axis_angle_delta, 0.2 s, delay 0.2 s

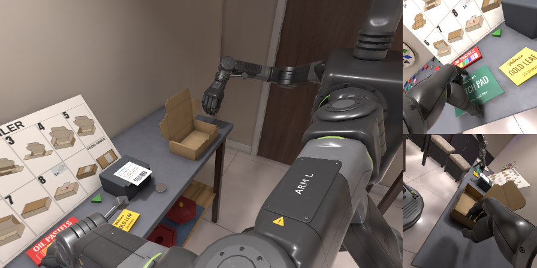R 471 -193 899, 0 14 -99, 2 99 14, 29, tips 15 25 124, 21 69 125, 4 69 125, -13 70 122, -27 72 109. L 474 531 812, 0 0 -100, -100 -7 0, 72, tips 15 12 123, 15 -106 124, 6 -43 74, -10 -40 66, -22 -39 60. Base. Camera 97 631 1364, 40 -74 -55, -88 -48 1

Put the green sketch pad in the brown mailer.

right position: 0.0 0.0 0.0; gripper: 2.9; thumb: 0.0 0.0 0.0; index: 0.0 0.0 0.0; middle: 0.0 0.0 0.0; ring: 0.0 0.0 0.0; little: 0.0 0.0 0.0
left position: 0.0 0.0 -0.1; gripper: 6.4; thumb: 0.0 -0.5 0.1; index: 0.0 0.7 0.1; middle: 0.0 0.0 0.0; ring: 0.0 0.0 0.0; little: 0.0 0.0 0.0
base: 0.0 0.0 0.0
